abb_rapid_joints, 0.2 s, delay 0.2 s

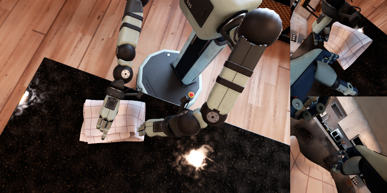R joints 91 -18 72 45 11 15 -74, 634 271 981, 44 36 -82, 56 60 57, 19, tips 13 37 104, 17 87 105, 4 50 105, -10 51 102. L joints 149 10 -34 103 -37 -27 -39, 481 354 1008, -18 9 -98, -86 47 20, 81, tips 13 10 103, 18 -88 105, 3 -89 105, -10 -90 102. Torso joints 713. Camera 664 410 1765, -25 -22 -94, -89 44 13
T_ROB_R: MoveAbsJ [91.2,-18.0,71.7,45.1,10.9,14.9,-73.5], vmax, fine, tool0;
T_ROB_R: g_MoveTo 19.2;
T_ROB_R: Set_thumb [12.6,36.8,104.3];
T_ROB_R: Set_index [17.5,87.2,104.9];
T_ROB_R: Set_middle [3.6,50.1,105.5];
T_ROB_R: Set_ring [-10.4,50.7,102.3];
T_ROB_L: MoveAbsJ [148.8,9.6,-34.3,102.6,-37.0,-27.2,-38.7], vmax, fine, tool0;
T_ROB_L: g_MoveTo 80.6;
T_ROB_L: Set_thumb [13.0,10.3,103.1];
T_ROB_L: Set_index [18.0,-87.6,104.8];
T_ROB_L: Set_middle [3.4,-89.4,105.1];
T_ROB_L: Set_ring [-10.1,-89.7,101.8];
Set_torso [713.4];

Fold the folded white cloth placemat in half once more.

T_ROB_R: g_MoveTo 16.4;
T_ROB_R: Set_thumb [12.5,36.7,104.4];
T_ROB_R: Set_index [17.4,87.3,105.0];
T_ROB_R: Set_middle [3.6,43.6,105.5];
T_ROB_R: Set_ring [-10.4,44.7,102.4];
T_ROB_L: g_MoveTo 80.0;
T_ROB_L: Set_thumb [13.2,10.2,103.1];
T_ROB_L: Set_index [18.0,-88.9,104.7];
T_ROB_L: Set_middle [3.4,-89.0,104.7];
T_ROB_L: Set_ring [-9.9,-90.5,101.9];
